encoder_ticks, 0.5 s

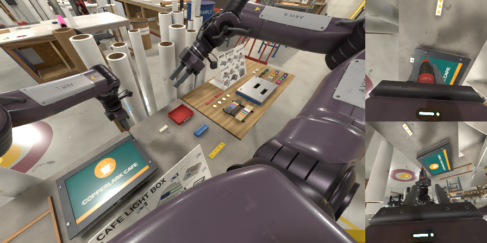R joints -26 115 34 101 -46 53 67, 511 -248 1310, 16 69 -71, -97 23 0, 47. L joints 106 -7 -129 53 -64 37 -101, 602 4 1092, 0 0 -100, -96 -28 0, 29. Torso joints 878. Base. Head -32 50. Camera 122 -44 1583, 54 -34 -77, -53 -85 0
1751,3361,2437,3198,1527,2649,2808,47,3255,1971,576,2649,1315,2469,900,29,878,0,0,2048,1685,2621

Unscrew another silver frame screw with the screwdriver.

1751,3361,2437,3197,1527,2649,2808,47,3246,1974,578,2651,1322,2458,908,0,878,0,0,2048,1685,2621
